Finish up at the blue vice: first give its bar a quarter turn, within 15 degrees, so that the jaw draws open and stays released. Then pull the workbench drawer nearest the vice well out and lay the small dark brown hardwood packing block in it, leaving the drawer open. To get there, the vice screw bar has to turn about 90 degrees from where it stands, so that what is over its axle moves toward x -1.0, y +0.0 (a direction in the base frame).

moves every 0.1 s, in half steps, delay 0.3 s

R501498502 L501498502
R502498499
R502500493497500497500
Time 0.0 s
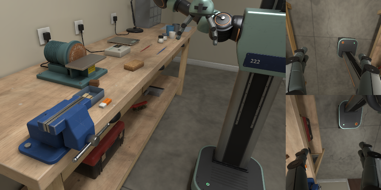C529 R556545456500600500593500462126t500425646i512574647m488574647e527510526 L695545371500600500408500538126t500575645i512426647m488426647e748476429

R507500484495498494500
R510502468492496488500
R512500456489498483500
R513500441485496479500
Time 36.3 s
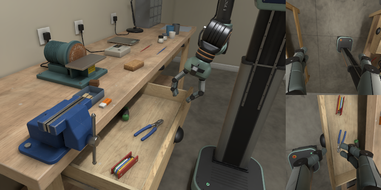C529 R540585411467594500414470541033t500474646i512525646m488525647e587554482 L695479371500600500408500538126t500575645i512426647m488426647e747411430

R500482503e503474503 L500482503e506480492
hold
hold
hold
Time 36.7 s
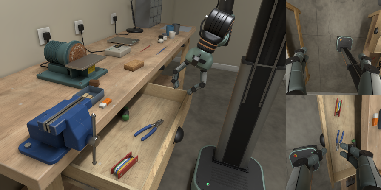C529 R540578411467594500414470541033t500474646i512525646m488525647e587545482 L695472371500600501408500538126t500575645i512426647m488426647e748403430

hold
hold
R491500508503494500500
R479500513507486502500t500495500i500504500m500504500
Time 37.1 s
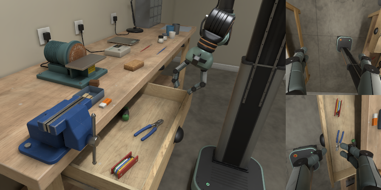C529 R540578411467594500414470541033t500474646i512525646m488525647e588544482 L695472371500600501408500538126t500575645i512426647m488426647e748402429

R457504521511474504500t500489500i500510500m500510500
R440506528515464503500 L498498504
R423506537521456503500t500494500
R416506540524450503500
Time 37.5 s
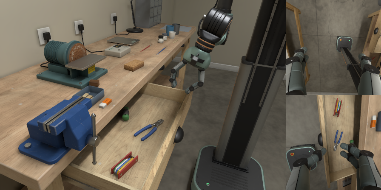C529 R537578413466594501412468534038t500472646i512527646m488527647e585544483 L696472371500600501408500538126t500575645i512426647m488426647e748402429

R414506542525448502500
R414506542525450502500
R413504540524450500500
R413504543526450499500
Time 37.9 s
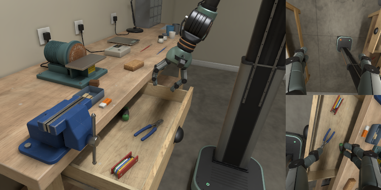C529 R521580420463593504407463498053t500464646i512535646m488534647e567541492 L695472371500600501408500538126t500575645i512426647m488426647e749402429

R411504544524450498500
R413504546524450498500
R414502544521452497500
R413500546521450497500
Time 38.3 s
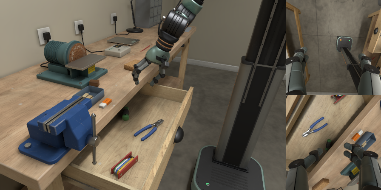C529 R503581428462592507415468459053t500464646i512535646m488535647e547531500 L695472371500600501408500538126t500575645i512426647m488426647e749402429

R414500547520450496500
R416498546520452496500
R417498547519454497500
R417498547517452499500
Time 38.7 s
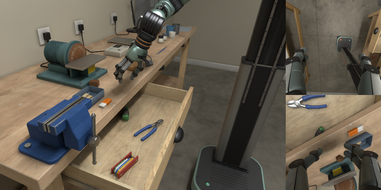C529 R484582438461592508435479427053t500464646i512535646m488535647e533517507 L695472371500600501408500538126t500575645i512426647m488426647e749402429

R414498550517452499500
R415500549514454498500
R431506543511460498500
R449510533508470501500
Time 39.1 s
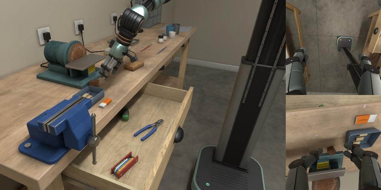C529 R466582448461592507464492407053t500464646i512535646m488535647e525505510 L695472371500600501408500538126t500575645i512426647m488426647e748402429

R470510518504484502500
R488510508
R500504503500498500500
R501500502
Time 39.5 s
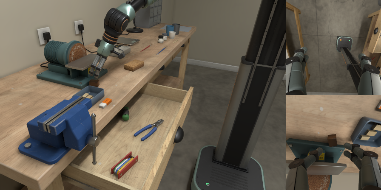C529 R452584456460592504489500401053t500464646i512535646m488535647e522499510 L695472371500600500408500538126t500575645i512426647m488426647e748402429

hold
hold
hold
hold
R504496502
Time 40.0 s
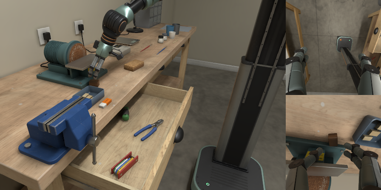C529 R451585456460592504490500400053t500464646i512535646m488535647e522501510 L695472371500600500408500538126t500575645i512426647m488426647e748402429

R506496500
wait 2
R501496502
hold
R501502502t500505500i500495500m500495500
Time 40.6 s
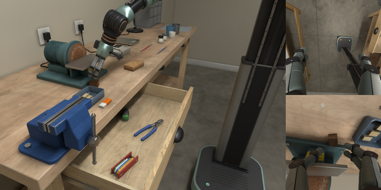C529 R452585456460592504490500400053t500464646i512535646m488535647e522501510 L695472371500600500408500538126t500575645i512426647m488426647e748402429

R501510502
R498522501500498503500t500505500i500495500m500495500
R495534504t500501500i500499500m500499500
R497542503t500505499i500497500m500496500
R496540501501500502500t500502500m500498500
R496530501t500504499m500497499
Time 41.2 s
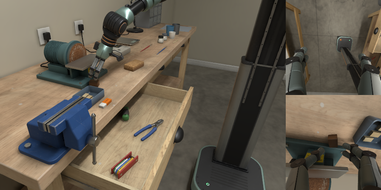C529 R451588456460591504491500400045t500468646i512531646m488531647e523504509 L695472371500600500408500538126t500575645i512426647m488426647e748402429

R498518501t500499500m500499500
R500508503t500499500
Rm500501500
hold
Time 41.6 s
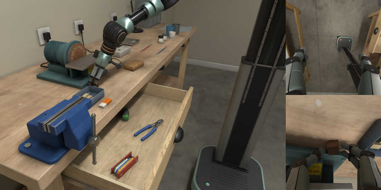C529 R450596456459591504491500400039t500472645i512528646m488528647e527511504 L695472371500600500408500538126t500575645i512426647m488426647e748402429

Rt500504500i500496500m500496500
hold
Rt500504500i500496500m500496500
Rt500504500i500496500m500495500
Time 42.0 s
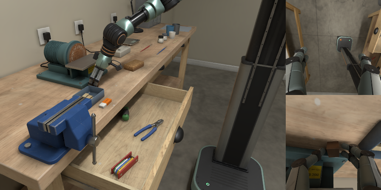C529 R450597456459591504491500400040t500471645i512528646m488528646e528512503 L695472371500600500408500538126t500575645i512426647m488426647e748402429

Rt500504500i500496500m500495500
Rt500504500i500496500
Rt500499500i500496500m500501500
R504490502t500501500i500500501m500499500
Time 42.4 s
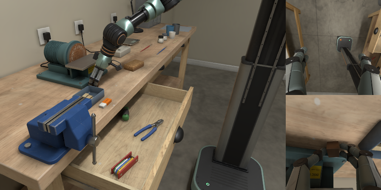C529 R450597456459591504491500400031t500476645i512524646m488523646e528512503 L695472371500600501408500538126t500575645i512426647m488426647e748402429

R507482502t500505499i500498500m500496499
R510470499t500510497i500495498m500492498
R513462500t500511496i500492497m500491497
R511464501i500492497
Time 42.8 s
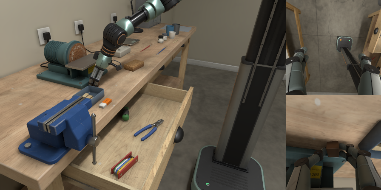C529 R450597456459591504491501400028t500476646i512521647m488522647e527512504 L695472371500600501408500538126t500575645i512426647m488426647e748402429

R510474502t500511496i500491497m500490497
R506486500t500510497
R503494500i500492498
hold
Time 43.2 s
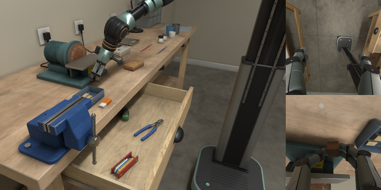C529 R452590456458591504491500400025t500479645i512521646m488521646e525506508 L695472371500600500408500538126t500575645i512426647m488426647e748402429

hold
R514496498502502499500
R530496495505506496500
R551494488509510492500
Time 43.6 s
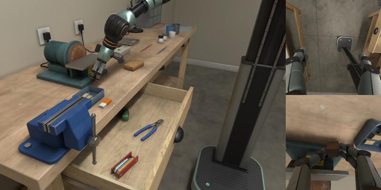C529 R452589456459591504491501400025t500478645i512521646m488521646e524505509 L695472371500600501408500538126t500575645i512426647m488426647e748402429

R571492481511514488500
R594490475508516482500
R610494472505514478500
R614502473500508476500
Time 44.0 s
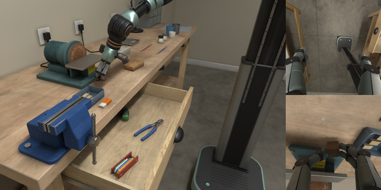C529 R460589454463592510486505401025t500478645i512521646m488521646e525506509 L695472371500600500408500538126t500575645i512426647m488426647e748402429

R615512481496502474500
R610526490496494477500
R598538498496488483500
R589556508498482494500
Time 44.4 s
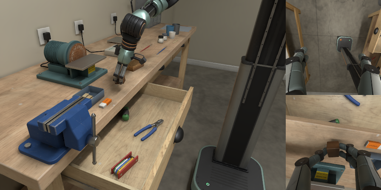C529 R482589448478597515480510403025t500478645i512521646m488521646e528510508 L695472371500600501408500538126t500575645i512426647m488426647e748402429

R574570519500480506500
R556580528503480516500
R538580536502482524500
R526584543501488528500
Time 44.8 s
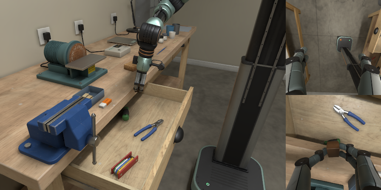C529 R502599448485598511490510401025t500478645i512521646m488521646e535516512 L695472371500600500408500538126t500575645i512426647m488426647e748402429

R516580544495498528500
R512582542490506522500
R509580535486510517500
R505572525488508510500
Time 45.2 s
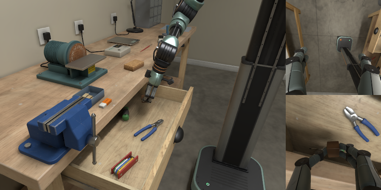C529 R509616455468594510498510401025t500478645i512521646m488521646e553527516 L695472371500600500408500538126t500575645i512426647m488426647e748402429

R503560513491506505500
R501542504
R501526502
R500514500
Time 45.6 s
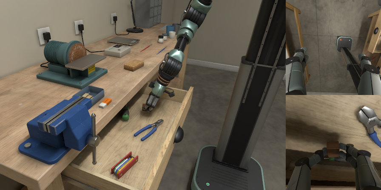C529 R510632461459591505492502400025t500478645i512521646m488521646e565532516 L695472371500600500408500538126t500575645i512426647m488426647e748402429

R500508503
hold
Rt500511497m500492498
hold
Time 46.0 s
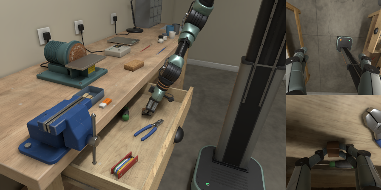C529 R510637461458591504491500400025t500478645i512521646m488520646e567535513 L695472371500600500408500538126t500575645i512426647m488426647e748402429

hold
R498500501500500500500
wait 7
Rt500508498i500494499m500494499
Rt500502500i500498500m500498500
Rt500499500i500501500m500501500
Rt500498500i500502500m500502500
Rt500497500i500504500m500504500
Rt500497500i500504500
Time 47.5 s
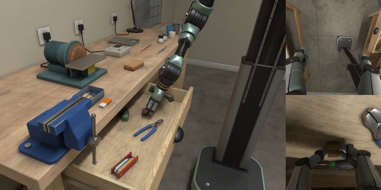C529 R510637461458591504491500400026t500478646i512521647m488521647e567535513 L696472371500600500408500538126t500575645i512426647m488426647e748402429

Ri500505500
R500498500
Ri500505501
Ri500503501
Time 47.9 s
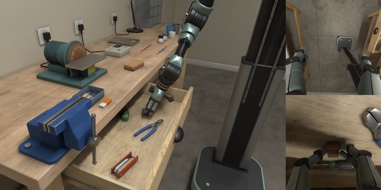C529 R510637461458591504491500400032t500474646i512522646m488524647e566535513 L695472371500600500408500538126t500575645i512426647m488426647e748402429

R501498502t500496500i500504501m500505500
R501494502t500495500i500506501m500506500
R501486502i500506500
R500468503i500503500
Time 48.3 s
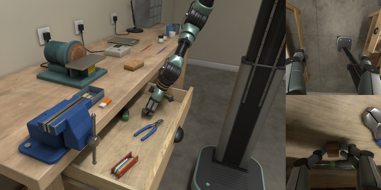C529 R510637461458591504491500400035t500473646i512526646m488525647e566535513 L695472371500600500408500538126t500575645i512426647m488426647e748402429

R500448503t500496500i500503500m500504500
R498428501t500494500i500504500m500505500
R500414500
R500406500
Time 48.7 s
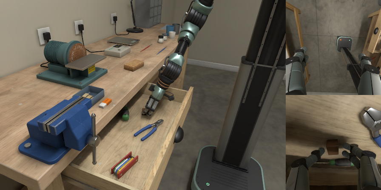C529 R510634461458591504491500400046t500468646i512532647m488531647e566533515 L695472371500600501408500538126t500575645i512426647m488426647e748402429

R501402502
R500412503
R500428500
R500448500
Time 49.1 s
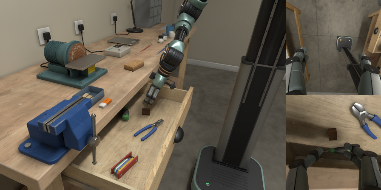C529 R510617461458591504492500400055t500463646i512535647m488535647e559525524 L695472371500600500408500538126t500575645i512426647m488426647e748402429

R500468500
hold
hold
hold
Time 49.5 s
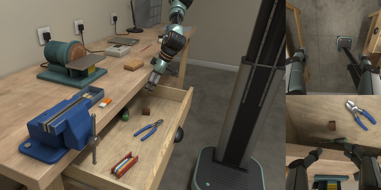C529 R510602461458591503492500400055t500463646i512536647m488535647e547513530 L695472371500600500408500538126t500575645i512426647m488426647e748402429

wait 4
R500500500
hold
hold
hold
